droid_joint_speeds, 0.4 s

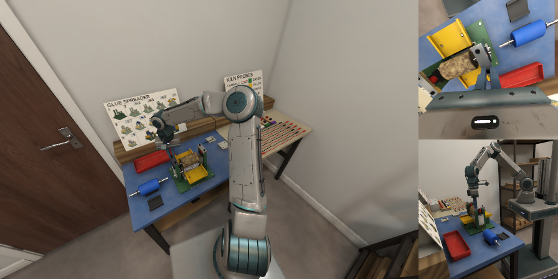R joints 27 41 62 102 -41 62 -124, 540 143 992, 1 0 -100, 12 99 0, 8. Torso joints 524. Base. Camera 3 122 1543, 71 -25 -66, -33 -94 0

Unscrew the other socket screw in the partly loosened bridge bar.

[-0.31, -0.27, -0.54, -0.01, 0.42, -0.19, 1.88, 0.79, 0.000, 0.000, 0.000, 0.000]
